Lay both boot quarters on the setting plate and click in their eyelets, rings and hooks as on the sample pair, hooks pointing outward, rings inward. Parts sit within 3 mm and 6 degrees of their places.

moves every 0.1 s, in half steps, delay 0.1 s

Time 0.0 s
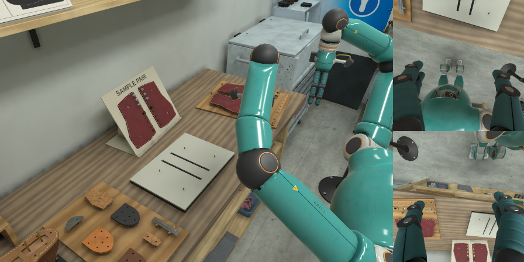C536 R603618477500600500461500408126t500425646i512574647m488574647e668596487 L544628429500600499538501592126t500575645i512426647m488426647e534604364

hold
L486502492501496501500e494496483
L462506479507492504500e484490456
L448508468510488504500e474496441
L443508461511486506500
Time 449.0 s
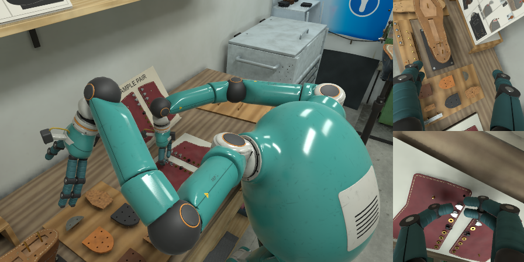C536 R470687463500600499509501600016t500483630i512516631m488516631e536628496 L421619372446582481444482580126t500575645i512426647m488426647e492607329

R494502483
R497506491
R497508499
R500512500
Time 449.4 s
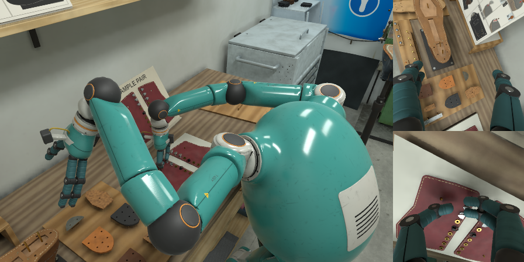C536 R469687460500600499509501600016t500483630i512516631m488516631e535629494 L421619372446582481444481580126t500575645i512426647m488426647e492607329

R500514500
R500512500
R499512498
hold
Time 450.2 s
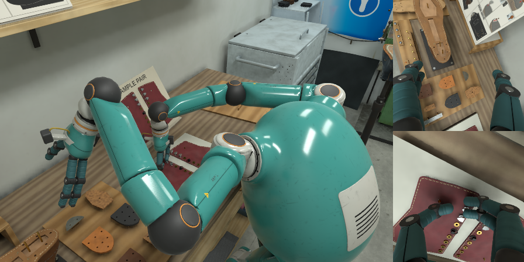C536 R468688460500600500509500600016t500483630i512516631m488515629e535629493 L421619372446582481444482581126t500575645i512426647m488426647e492607329

R500488500
R503492508m500500499
R505496515
R506500517
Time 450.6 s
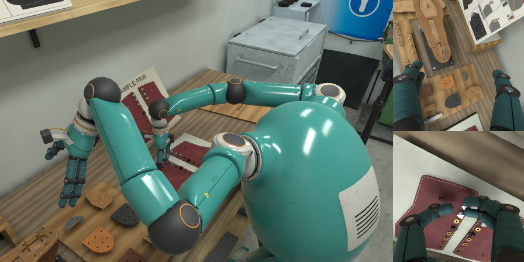C536 R469686462500600500509500600016t500483630i512516631m488516631e536628495 L421619372446582481444481580126t500575645i512426647m488426647e492607329

R505502515
R503506509
R501508504
R500510500
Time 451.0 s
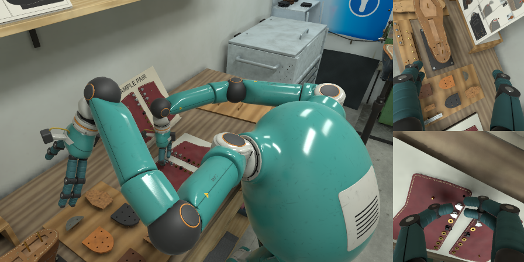C536 R470687464500600499509501600016t500483630i512516631m488516631e536629498 L421619372446582481444481580126t500575645i512426647m488426647e492607329

R500510500
R500508500
hold
hold
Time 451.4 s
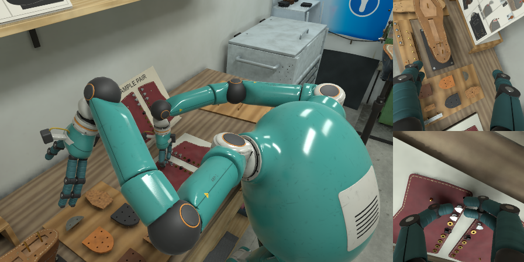C536 R470689464500600499509501600016t500483630i512516631m488516631e536630498 L421619372446582481444481580126t500575645i512426647m488426647e492607329

Rt500504500i500496500m500496500
Rt500505500i500495500m500495500
Ri500495500m500495500
Rt500501499i500499499m500499499
Rt500501499i500499499m500499499
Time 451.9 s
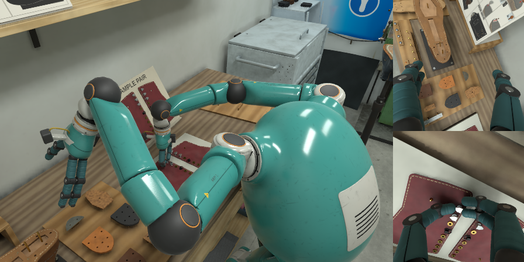C536 R470689464500600499509501600008t500487630i512512631m488513631e536630498 L421619372446582481444482580126t500575645i512426647m488426647e492607329

R500496500t500502499i500499499m500498499
R501494502t500502499
R501494502
R500496500t500502499i500499500m500497499
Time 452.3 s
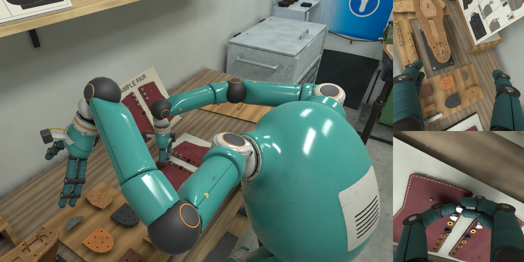C536 R470688464500600499509501600007t500487629i512511630m488512631e536629498 L421619372446582481444482580126t500575645i512426647m488426647e492607329

hold
hold
Ri500499500
hold
Rt500503499
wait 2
R500504500
R500506500
